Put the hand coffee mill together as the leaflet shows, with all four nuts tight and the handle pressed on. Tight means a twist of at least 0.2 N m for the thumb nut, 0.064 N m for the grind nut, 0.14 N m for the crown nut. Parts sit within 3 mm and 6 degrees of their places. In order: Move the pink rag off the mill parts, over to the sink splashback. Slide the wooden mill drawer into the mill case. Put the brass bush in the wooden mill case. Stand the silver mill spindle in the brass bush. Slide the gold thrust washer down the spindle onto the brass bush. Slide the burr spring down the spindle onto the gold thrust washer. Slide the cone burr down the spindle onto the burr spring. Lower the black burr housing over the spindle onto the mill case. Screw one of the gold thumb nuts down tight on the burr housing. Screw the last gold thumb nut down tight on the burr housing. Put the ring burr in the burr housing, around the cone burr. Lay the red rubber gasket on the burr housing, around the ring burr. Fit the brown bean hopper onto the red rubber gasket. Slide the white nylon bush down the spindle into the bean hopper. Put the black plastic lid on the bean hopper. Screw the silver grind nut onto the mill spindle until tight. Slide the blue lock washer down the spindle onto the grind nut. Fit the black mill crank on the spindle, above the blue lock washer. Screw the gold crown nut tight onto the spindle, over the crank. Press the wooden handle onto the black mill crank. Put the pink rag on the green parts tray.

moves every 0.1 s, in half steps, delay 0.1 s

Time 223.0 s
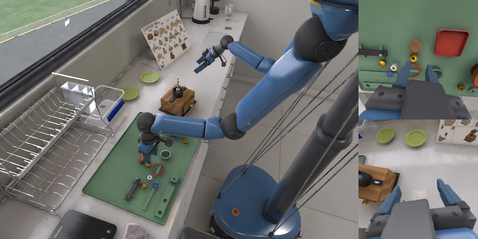C545 R528687543436575513520500598094e627652485 L468711392500600500546500589041e548646384

L483508492
L490504497
hold
hold
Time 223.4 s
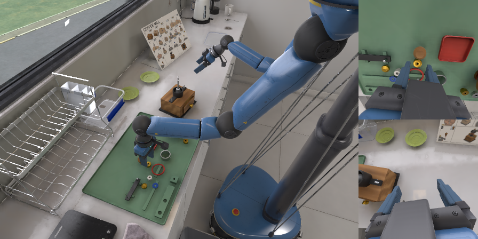C545 R528687543436575513520500598094e627652485 L465712391499600500546500589041e545645384

L502500500
hold
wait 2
L500500500
hold
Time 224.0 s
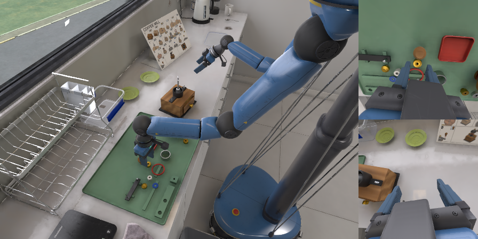C545 R528687543436575513520500598094e627652485 L465712391499600500546500589041e545645384

hold
L500504500500500500503
L500512500
L498518500
L500522498500500500496
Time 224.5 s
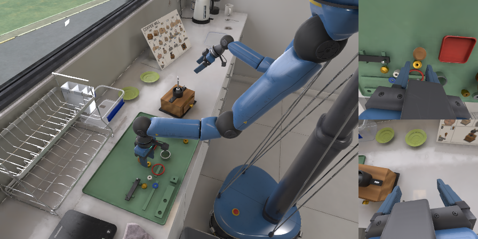C545 R528687543436575513520500598094e627652485 L465714391499600500546500589044e545645384

L500526496
L500526496500500498492
L500520498
L500512500
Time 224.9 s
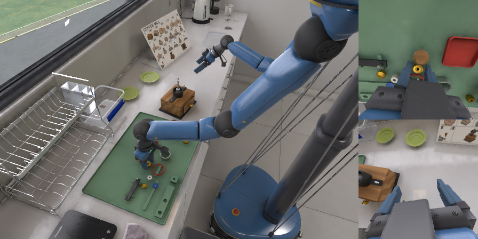C545 R528687543436575513520500598094e627652485 L465720391500600500546500589036e543644384

L500508502
L500506500
L500504500
L500500500500500502503
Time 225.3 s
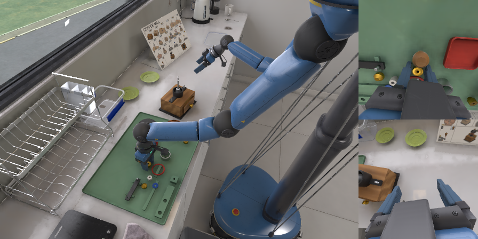C545 R528687543436575513520500598094e627652485 L465722391500600500546500589036e543644384

hold
L500500500500500500500
L500500500500500500496
hold
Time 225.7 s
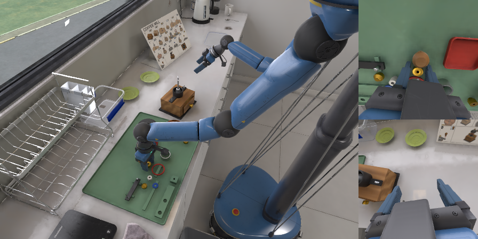C545 R528687543436575513520500598094e627652485 L465722391500600500546500589039e543644384

hold
L500500500500500500465
hold
hold
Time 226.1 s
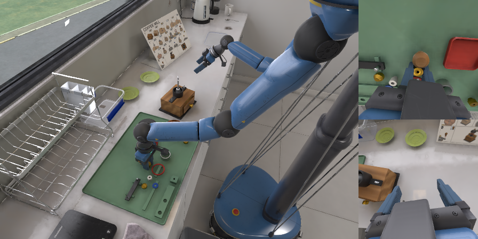C545 R528687543436575513520500598094e627652485 L465722391500600500546500589024e543644384

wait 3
L500492500
L500484500
L502476500
L502472500
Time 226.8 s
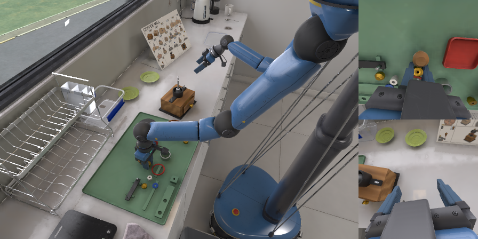C545 R528687543436575513520500598094e627652485 L465720391499600500546500589024e543644384

L502470500
L502468504
L504466515500496498500
L506464531500492498500
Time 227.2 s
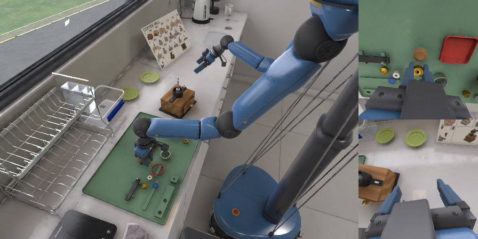C545 R528687543436575513520500598094e627652485 L465714391499600500546500589024e545645384

L512466554500488500500
L517470573500484500500
L518474581500482500500
L518474583500480500500
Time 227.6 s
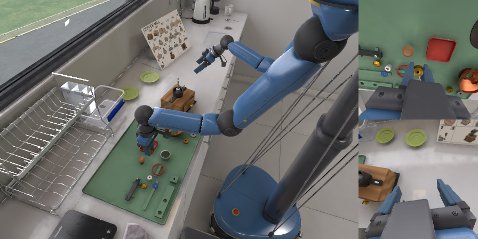C545 R528687543436575513520500598094e627652485 L468707402500600500538500592024e547646388

L520474583500480500500
L520474583502482500500
L518476583502482498500
L518476583500480498500
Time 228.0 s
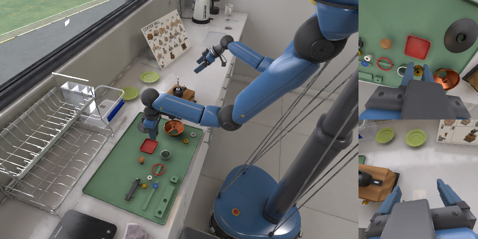C545 R528687543436575513520500598094e627652485 L472701420499600500524500597024e548645394

L518476585500480500500
L518476587500482500500
L516474587502482500500
L518476583502480500500
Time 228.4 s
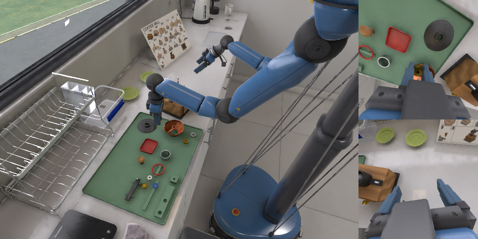C545 R528687543436575513520500598094e627652485 L476696439500600499510501600024e546643402

L520478581500480500500
L523482577500482500500
L524486569502484500500
L523490561502486500500
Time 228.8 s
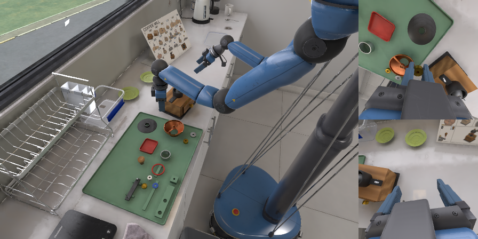C545 R528687543436575513520500598094e627652485 L480691457500600499495501600024e545639411

L524494555500486500500
L524496551500484500500
L526498552500484500500
L526500552500486500500
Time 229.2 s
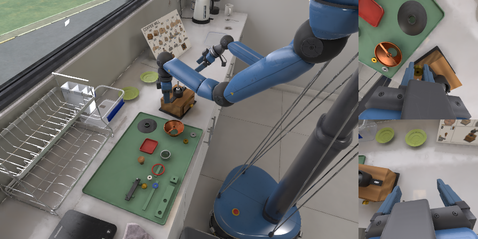C545 R528687543436575513520500598094e627652485 L486690471500600499482500598024e545636419

L521502543502488500500
L516508530502492500500
L510510517500496500500
L503512506
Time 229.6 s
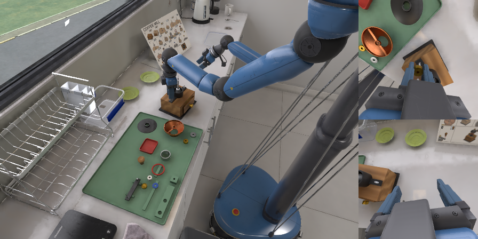C545 R528687543436575513520500598094e627652485 L490691479500600500475500597024e546634422

L500510502
L500508500
hold
hold
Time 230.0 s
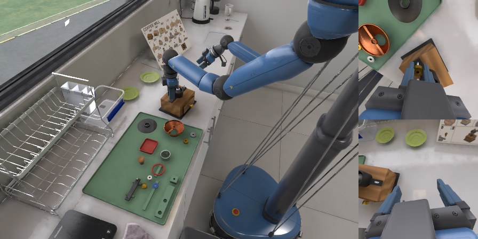C545 R528687543436575513520500598094e627652485 L490694480500600500474500597024e546634423

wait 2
L500500498
L500502500
L500504500
L500504500
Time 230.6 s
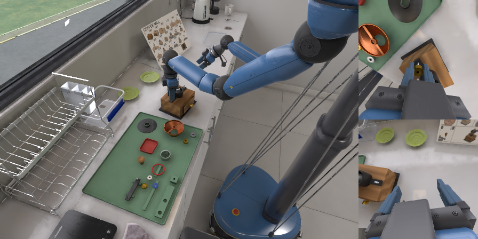C545 R528687543436575513520500598094e627652485 L490694480500600499474500597024e546634423

L502504500
L502504500
L502504500
L502504500
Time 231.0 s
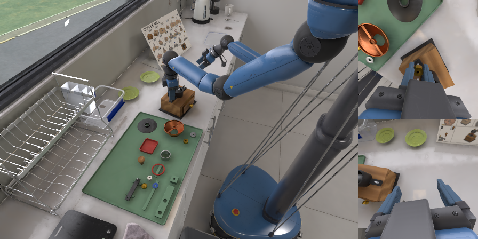C545 R528687543436575513520500598094e627652485 L490695480500600500474500597024e546634423

L500504500
hold
hold
hold
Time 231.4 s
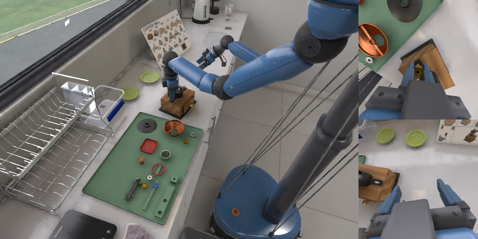C545 R528687543436575513520500598094e627652485 L490696480499600499474500597024e546634423

hold
hold
L502500500
L502502500
L502504500
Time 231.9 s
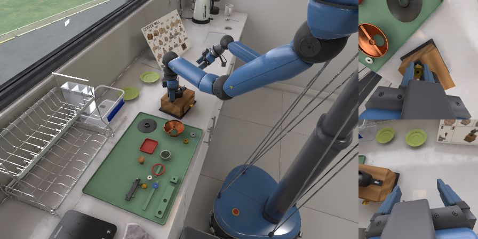C545 R528687543436575513520500598094e627652485 L490696480500600499474500597024e546634423

L502504502
hold
hold
L500500500
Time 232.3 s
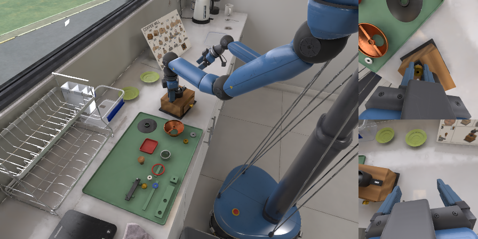C545 R528687543436575513520500598094e627652485 L490697480500600499474500597024e546634423

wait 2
L502502500
L500504500
L500504500
L500502500
hold
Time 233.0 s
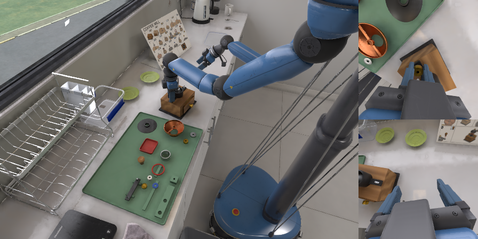C545 R528687543436575513520500598094e627652485 L490698480500600500474500597024e546634423

L502500500
hold
hold
L502500502
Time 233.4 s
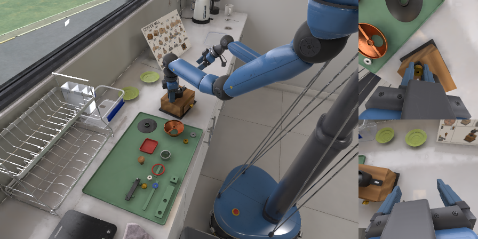C545 R528687543436575513520500598094e627652485 L490698480499600499474500597024e546634423

L502502502
L502504502
L502506502
hold
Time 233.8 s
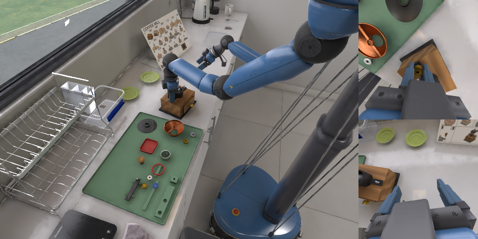C545 R528687543436575513520500598094e627652485 L490698480499600499474500597024e546633423

hold
L502506502500520498500
L502506502500546498500
L502506500500574500500
L500506500500594500500
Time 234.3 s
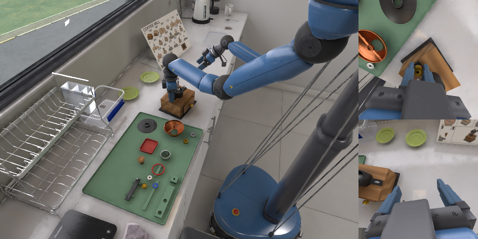C545 R528687543436575513520500598094e627652485 L490698480500600500490500599024e545633423

L500506500500602498500
L500504500500604498500
L500504500500604500500
L500504500500604500500
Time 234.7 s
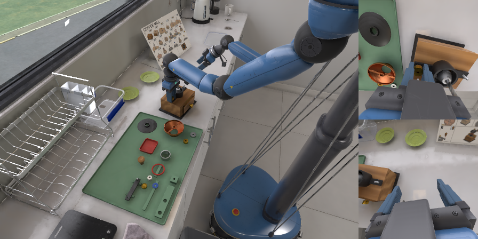C545 R528687543436575513520500598094e627652485 L490698481500600500559500580024e545634423

L500504500500604498500
L500504498500604500500
L498504498500604500500
L498504498498604500500
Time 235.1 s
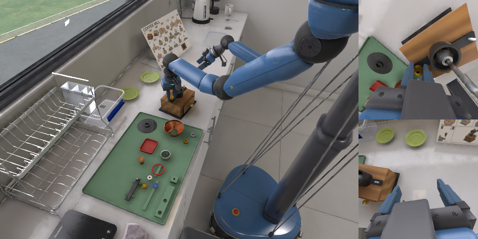C545 R528687543436575513520500598094e627652485 L490698481500600501599500515024e546634423

L498504500500604500500
L496504500500604500500
L496506500500604500500
L496506500500604500500
